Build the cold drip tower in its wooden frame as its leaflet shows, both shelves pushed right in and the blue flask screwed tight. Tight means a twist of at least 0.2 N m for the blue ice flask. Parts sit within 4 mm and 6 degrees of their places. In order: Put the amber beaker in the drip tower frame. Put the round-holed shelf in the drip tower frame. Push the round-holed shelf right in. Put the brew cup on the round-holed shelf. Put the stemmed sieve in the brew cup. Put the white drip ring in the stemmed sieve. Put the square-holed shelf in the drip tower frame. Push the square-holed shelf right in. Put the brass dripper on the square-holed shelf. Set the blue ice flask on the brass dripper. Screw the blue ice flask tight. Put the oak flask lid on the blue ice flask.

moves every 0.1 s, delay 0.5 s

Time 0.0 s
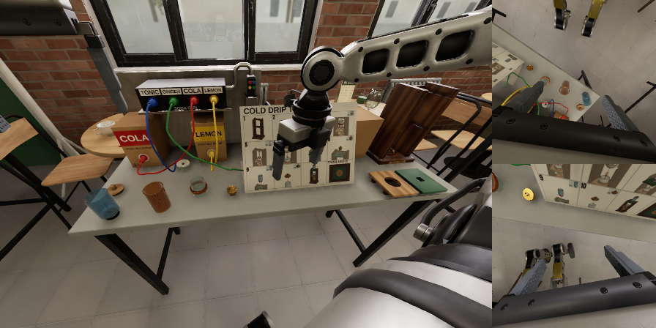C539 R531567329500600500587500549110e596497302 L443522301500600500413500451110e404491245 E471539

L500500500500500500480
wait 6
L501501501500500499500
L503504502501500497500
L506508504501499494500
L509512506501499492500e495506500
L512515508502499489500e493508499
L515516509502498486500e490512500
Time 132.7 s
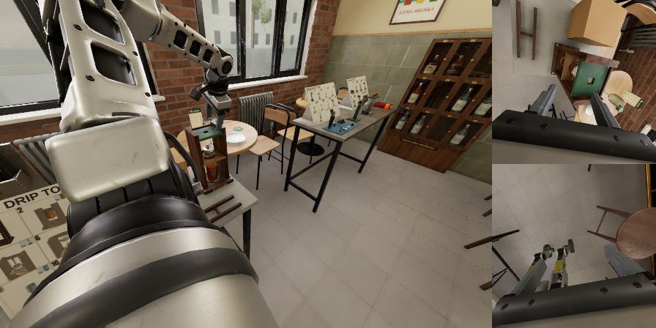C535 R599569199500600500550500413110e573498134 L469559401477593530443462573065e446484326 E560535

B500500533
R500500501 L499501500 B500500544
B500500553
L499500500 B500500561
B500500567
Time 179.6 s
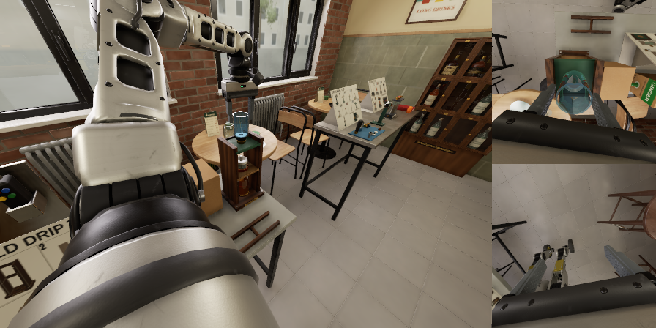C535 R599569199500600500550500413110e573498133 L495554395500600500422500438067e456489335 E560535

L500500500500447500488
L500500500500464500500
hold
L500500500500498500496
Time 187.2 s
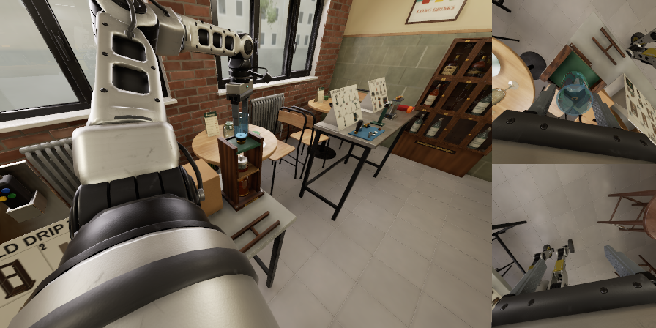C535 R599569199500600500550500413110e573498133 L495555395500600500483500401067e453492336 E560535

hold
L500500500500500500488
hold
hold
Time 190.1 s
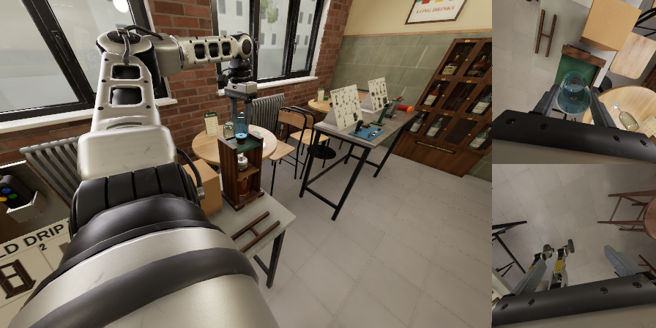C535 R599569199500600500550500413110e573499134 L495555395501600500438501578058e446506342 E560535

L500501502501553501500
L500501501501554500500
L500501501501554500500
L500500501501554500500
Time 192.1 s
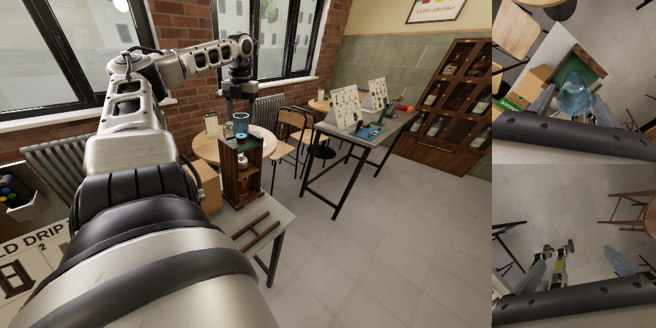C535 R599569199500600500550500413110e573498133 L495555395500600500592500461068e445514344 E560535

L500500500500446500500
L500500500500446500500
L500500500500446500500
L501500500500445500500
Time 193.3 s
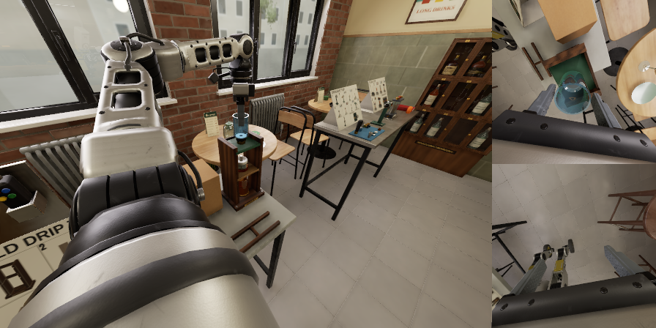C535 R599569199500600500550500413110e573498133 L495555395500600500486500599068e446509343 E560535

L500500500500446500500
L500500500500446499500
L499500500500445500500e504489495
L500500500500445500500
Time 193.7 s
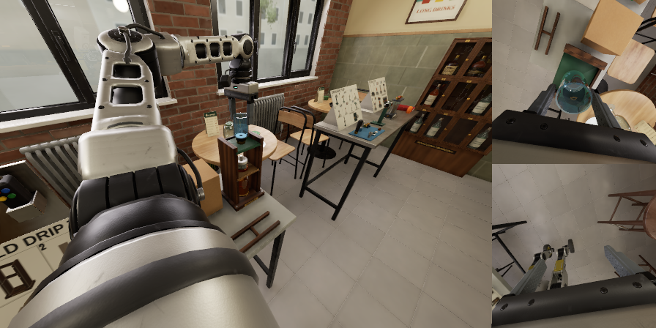C535 R599569199500600500550500413110e573498133 L495555394500600500412500548068e447504341 E560535

L500500500500446500500
L500500500500446500500e505488495
L500500500501446500500
L500500499500446500500
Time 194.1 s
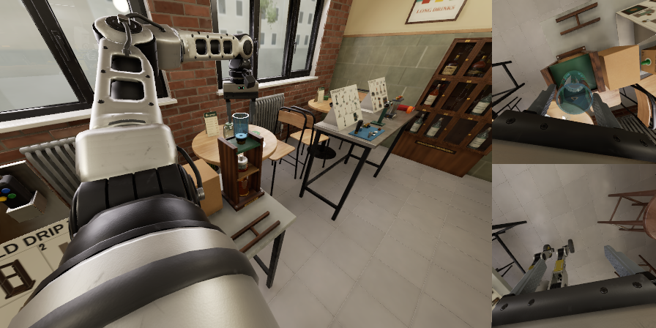C535 R599569199500600500550500413110e573498133 L495555394500600500405500468068e448500340 E560535

L500500499500446500500e509487494
L500500501500446500500
L500500500500446500500
L500500500501450500500e510488494
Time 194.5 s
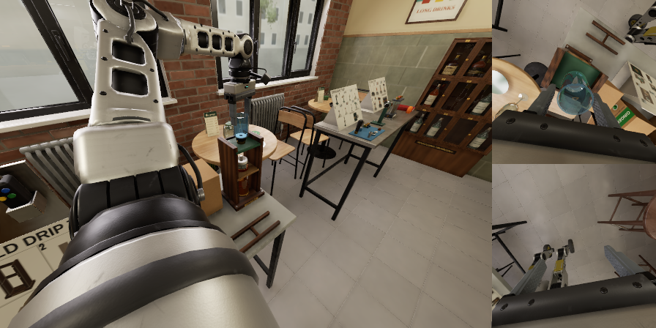C535 R599569199500600500550500413110e573498133 L495555395500600500460500408068e451495338 E560535

L499500500501469500500
L500499500500489500500
hold
L500500500500500500486
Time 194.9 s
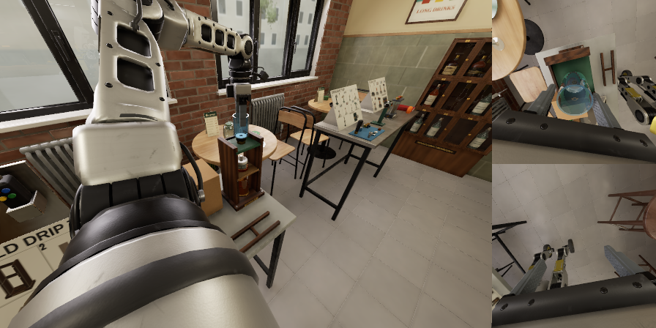C535 R599569199500600500550500413110e573498134 L495555395500600500531500405068e454491336 E560535

hold
hold
L500500500500501500494
hold
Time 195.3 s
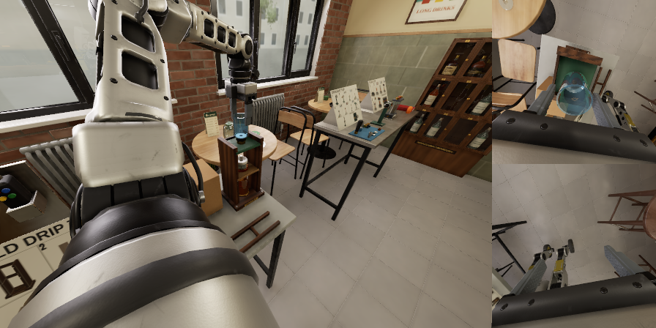C535 R599569199500600500550500413110e573498134 L495555394500600500564500423068e457488334 E560535

L500500500500500500500
hold
hold
L500501500500522500500
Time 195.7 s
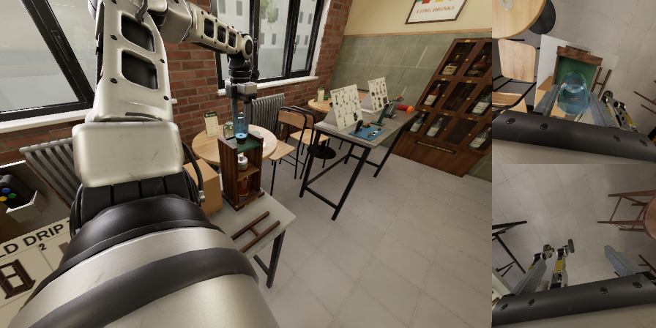C535 R599569199500600500550500413110e573498133 L495555394500600500564500423057e457488334 E560535

L500501501500545500500
L499501501499553500500e490512506
L499501501499553500500
L499501501500552500500
L499501500500552500500
L499501501500553500500e494510503
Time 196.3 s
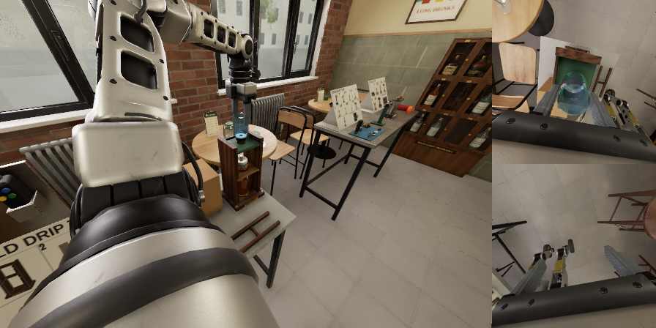C535 R599569199500600500550500413110e573498134 L495555394499600501544501410057e454490336 E560535

L500501501500553500500
L500501500501553501500
L500501500501553501500
L499500501500553500500
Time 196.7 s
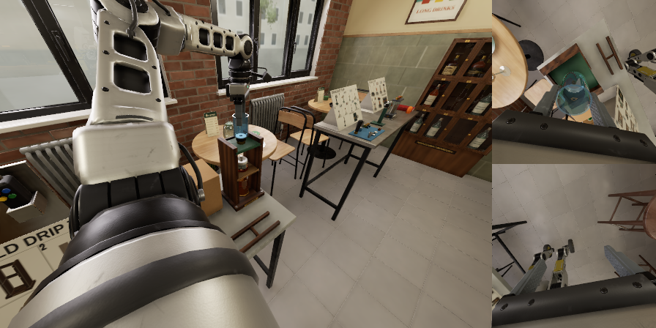C535 R599569199500600500550500413110e573499134 L495555395500600500467500406057e450496338 E560535

L499500501500553500500e497508503
L499500501500552500500
L499500501501552501500
L499500501501553501500
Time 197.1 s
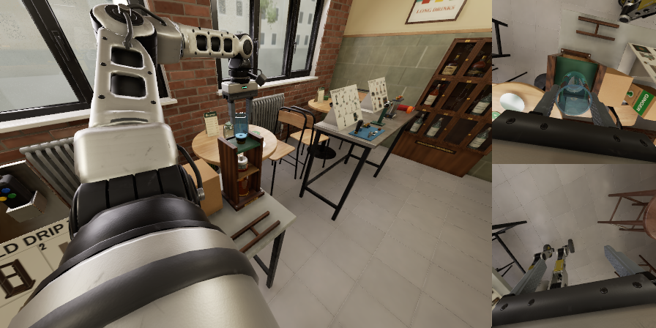C535 R599569199500600500550500413110e573498134 L495555394500600500409500459057e448501340 E560535

L499500501501553501500
L499500501501553501500e500504502
L500500501501553501500
L500500501501553501500
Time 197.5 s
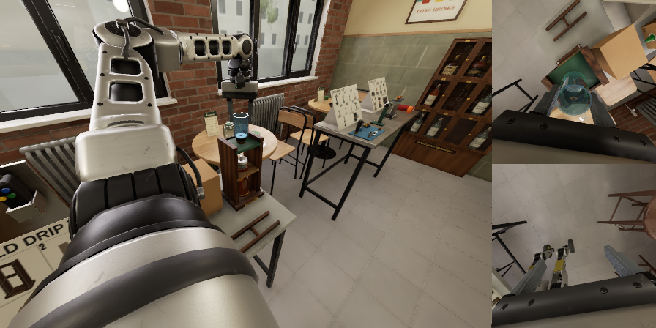C535 R599569199500600500550500413110e573498134 L495555394501600499407501537057e446505341 E560535

L499500501501553500500
L499500501501553500500
L500500501501550500500
L500501501502537501500
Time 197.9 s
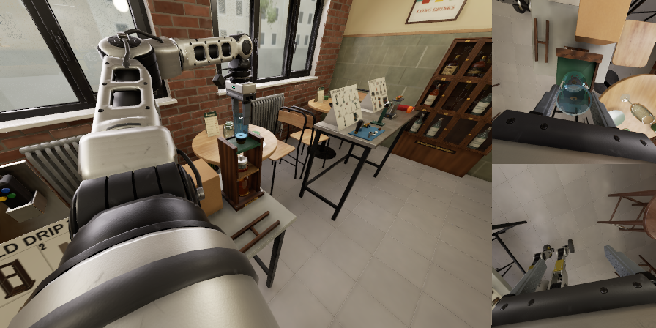C535 R599569199500600500550500413110e573498134 L495555394501600499463501593057e446508343 E560535

L500501501502524500500
L500501501501518500500
L501501501500516500500
L501500501501516500500
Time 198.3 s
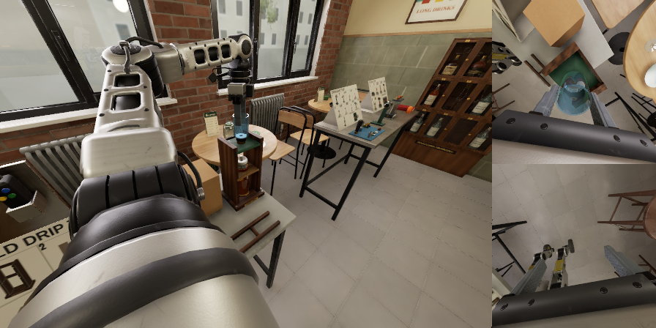C535 R599569199500600500550500413110e573498134 L495555394501600499532501595057e445511343 E560535

L501500501501516500500
L501500501501516500500
L501501502501516500500
L501501501500516499500
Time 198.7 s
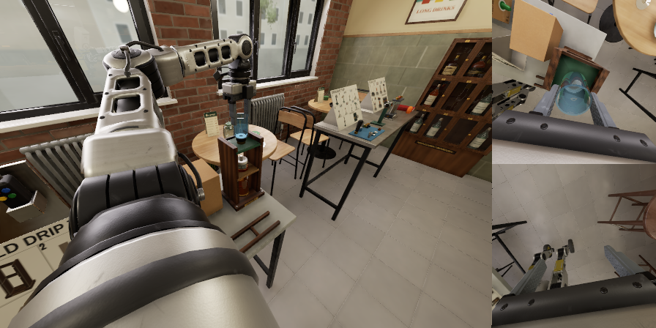C535 R599569199500600500550500413110e573498134 L495555394500600499572500570057e445512344 E560535

L500500501500516499500
L500500500500516499500
L500500500500516500500
L501500501501512500500
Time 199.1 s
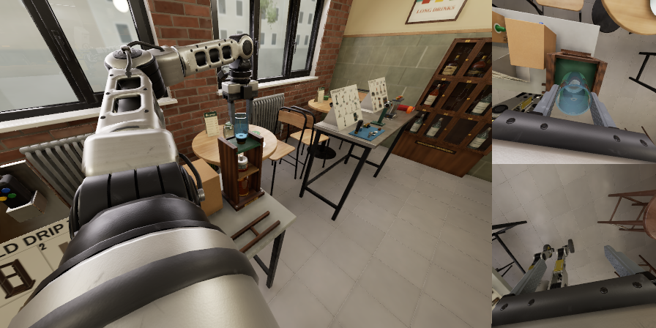C535 R599569199500600500550500413110e573498134 L495555394499600500585501553057e445512344 E560535

L500500501501508500500
L500500501500507500500
L500500500500506500500
L500500500500498500500
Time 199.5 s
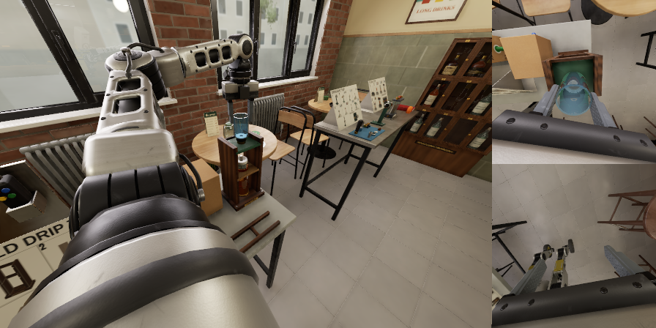C535 R599569199500600500550500413110e573498134 L495555394500600499596500528057e445513344 E560535

hold
hold
hold
hold
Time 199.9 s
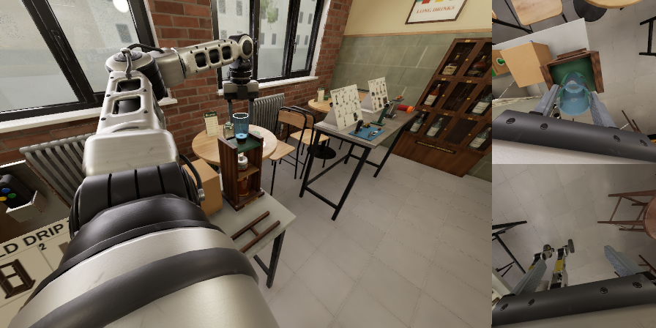C535 R599569199500600500550500413110e573498134 L495555394499600500598501518057e445513344 E560535

L500500500500497500500
L500500500500495500500
L500500500500495500500
L499500500500495500515
hold
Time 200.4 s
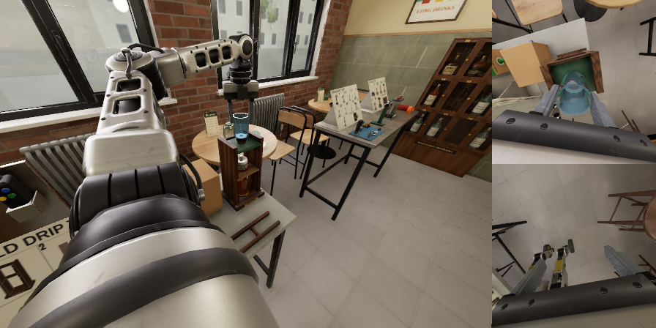C535 R599569199500600500550500413110e573498133 L495555394499600500598501519057e445513344 E560535

L500500500
hold
hold
hold
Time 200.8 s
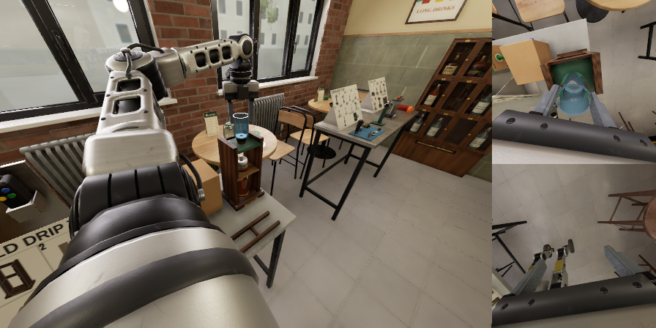C535 R599569199500600500550500413110e573498133 L495555394500600500597500526057e445513344 E560535

L500495500
L500488500
L500478500
L500469500
L501463499
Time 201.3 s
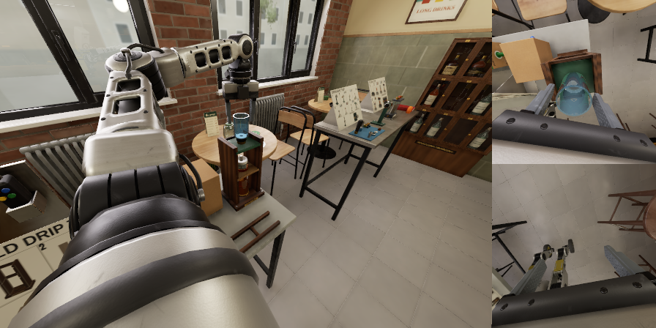C535 R599569199500600500550500413110e573498133 L495555394500600500596500527072e445513344 E560535

L501461499500499500478
L501462500
L501465500500500500500
L500474500
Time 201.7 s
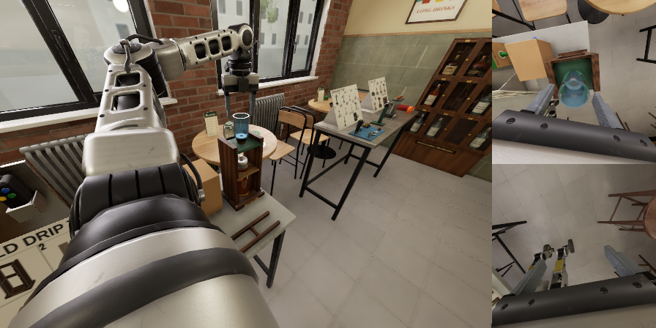C535 R599569199500600500550500413110e573498133 L495546395500600500596500527072e447508343 E560535

L499484501
L500493501
L500498500
L500500500
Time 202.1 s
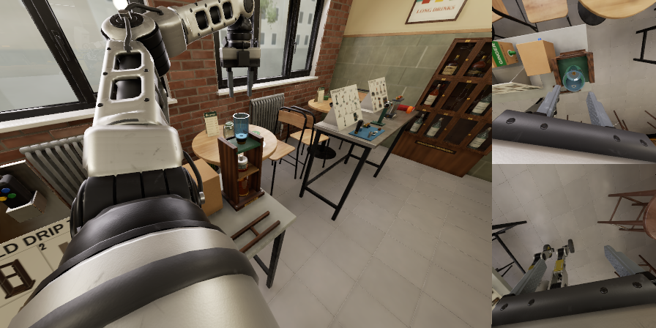C535 R599569199500600500550500413110e573498134 L495531394500600500596500528050e452501341 E560535

hold
hold
hold
B500500502
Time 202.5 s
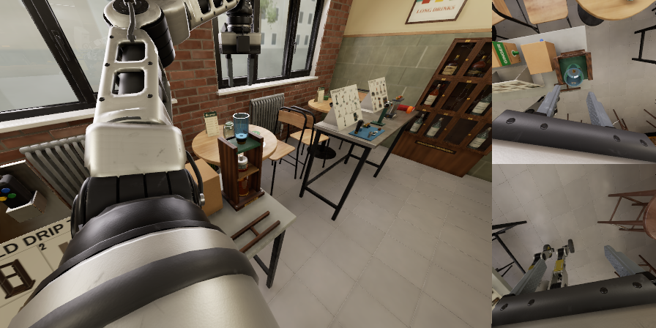C535 R599569199500600500550500413110e573498133 L495525394500600500596500528050e456496340 E560535

B500500506
B500500512
B500500520
B500500527
R500500501 L499500500 B500500533
B500500539
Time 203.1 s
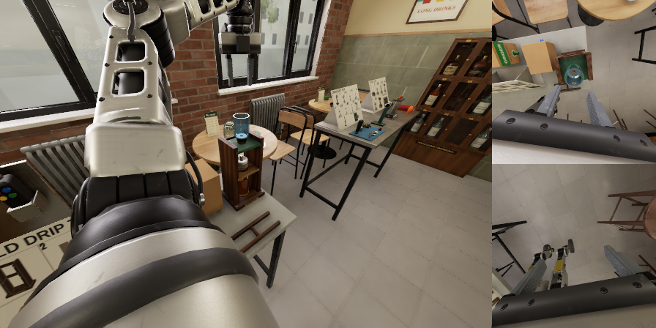C535 R599569199500600500550500413110e573498134 L495525394500600500596500528050e456496340 E560535

L499500500 B500500545
B500500550
L499500500 B500500555
B500500561
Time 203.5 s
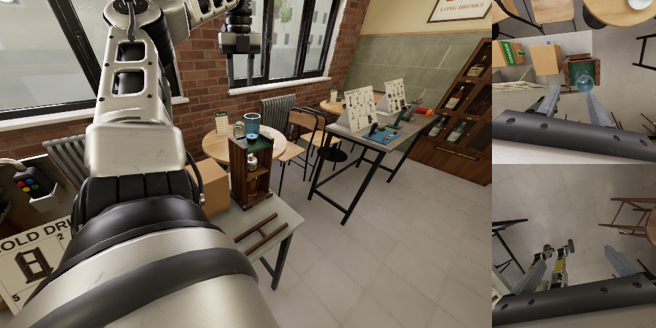C535 R599569199500600500550500413110e573498134 L495525394500600500596500528050e456496340 E560535

B500500565
B500500569
R500500501 B500500573
L499500500 B500500576
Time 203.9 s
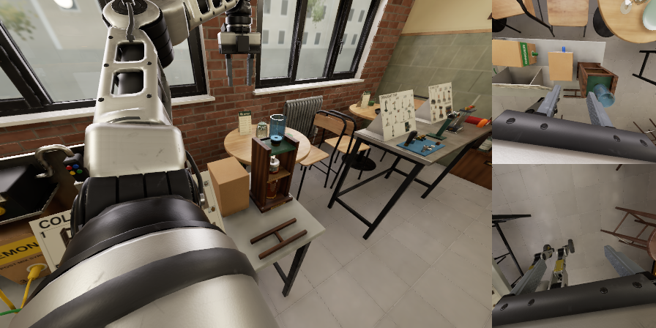C535 R599569199500600500550500413110e573498134 L495525394500600500596500528050e455496340 E560535

B500500578
B500500580
B500500582
B500500582
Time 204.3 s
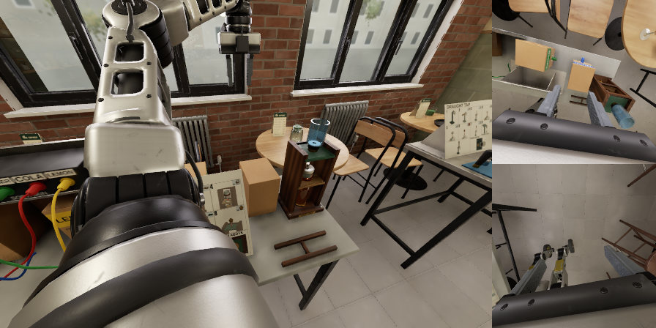C535 R599569199500600500550500413110e570498131 L495525394500600500596500528050e459497341 E560535

B500500583
B500500583
B500500582
B500500580
